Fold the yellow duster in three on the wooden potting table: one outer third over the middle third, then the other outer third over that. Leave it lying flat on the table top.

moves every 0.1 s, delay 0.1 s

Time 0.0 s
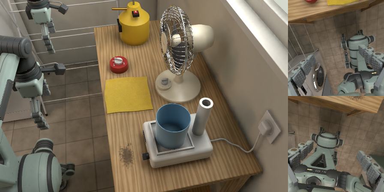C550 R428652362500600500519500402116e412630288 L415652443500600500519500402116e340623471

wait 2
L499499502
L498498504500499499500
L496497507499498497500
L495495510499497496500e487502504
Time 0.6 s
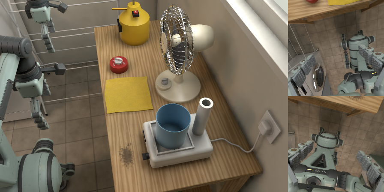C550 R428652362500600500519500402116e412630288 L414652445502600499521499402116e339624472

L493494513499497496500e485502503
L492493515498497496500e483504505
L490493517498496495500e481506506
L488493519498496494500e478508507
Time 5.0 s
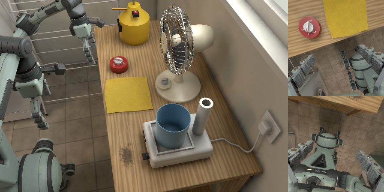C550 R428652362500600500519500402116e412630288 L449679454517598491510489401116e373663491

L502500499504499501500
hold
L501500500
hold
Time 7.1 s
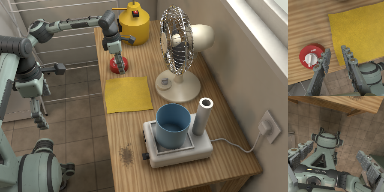C550 R428652362500600500519500402116e412630288 L477699457516599495511493401032e390667481

L502503501
L505507501
L509514502
L511519503500501500500
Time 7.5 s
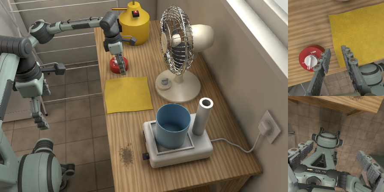C550 R428652362500600500519500402116e412631288 L479702457516599495511493401032e391668481

L511519503
L509516502
L505514501
L502513501e499502502
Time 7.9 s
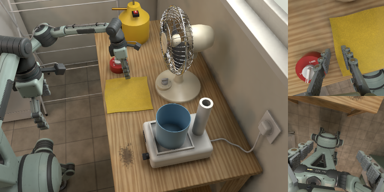C550 R428652362500600500519500402116e412630288 L483710458516599494510493401032e393672480

L501511500
L500508499500500500494
L500505498
L500504497500500500488
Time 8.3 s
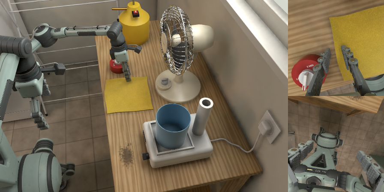C550 R428652362500600500519500402116e412630288 L483713458517598495510493401032e393672481

L500504496
L500504495500500501481
L500503496
L500503498500500500495
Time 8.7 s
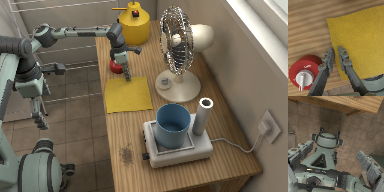C550 R428652362500600500519500402116e412630288 L483713456516599495510493401013e393672480

L500503497
L500503497500500501495
hold
L500503498
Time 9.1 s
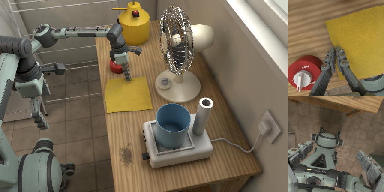C550 R428652362500600500519500402116e412630288 L483713455516599495510493401002e393672480

L500502498500500500500
L500501498
L500499498502500500500
L501495496505500501500
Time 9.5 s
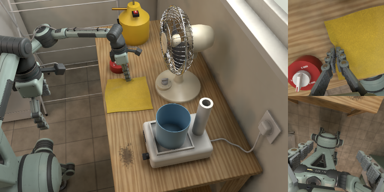C550 R428652362500600500519500402116e412630288 L483713454516599496510494401002e394672480

L501490492510500501500
L501486488514500501500
L501487484516500502500
L502491482517500502500
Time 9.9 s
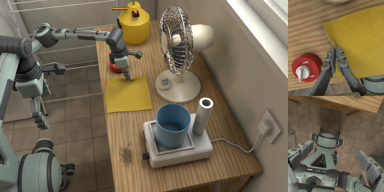C550 R428652362500600500519500402116e412630288 L484708449514598514510513401002e398666472

L503494480515500502500
L503496478513500501500e514488474
L502501478509500501500e511492479
L502506480505500501500e509498484
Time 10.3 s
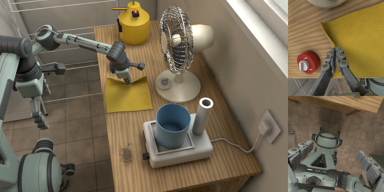C550 R428652362500600500519500402116e412630288 L485706440512593533510532406002e404662462

L501508487
L501507492501500500500
hold
L500501499
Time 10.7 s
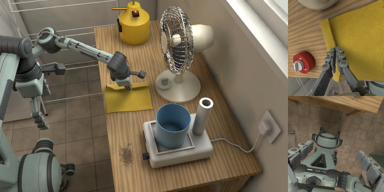C550 R428652362500600500519500402116e412630288 L485709436512593536510535407002e406662459

hold
hold
hold
hold
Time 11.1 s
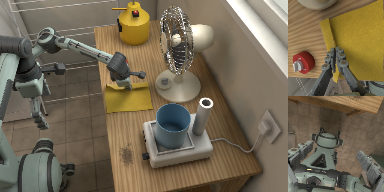C550 R428652362500600500519500402116e412630288 L485709436512593535510534407002e406662459

hold
hold
hold
hold
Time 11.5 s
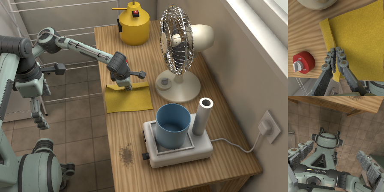C550 R428652362500600500519500402116e412630288 L485709436512593535510534407002e406662459

hold
hold
L500500497499500500500
L501501494498500500500
L501502490497500500500
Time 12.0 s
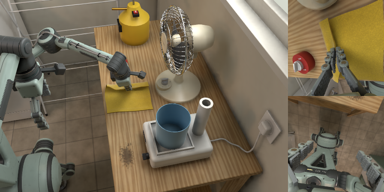C550 R428652362500600500519500402116e412630288 L485709435512593534510533406002e406663459

L501502487497500500500
L501501489497500499500
L501501492497500499511
L501499495493500499500
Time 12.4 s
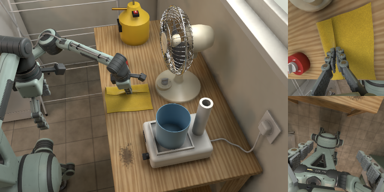C550 R428652362500600500519500402116e412630288 L486709430513595530510529405002e407663458

L501498496488500499519
L500498498486500499500
L500499498487500499519
L500499498488500498500
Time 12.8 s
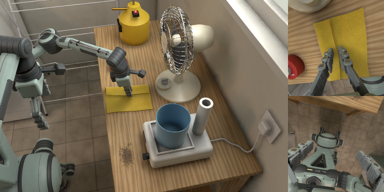C550 R428652362500600500519500402116e412630288 L486709429514598513510512401025e405666463

L500499498489500498500
L501501495493500499500
L501502489e503498496
L502501486
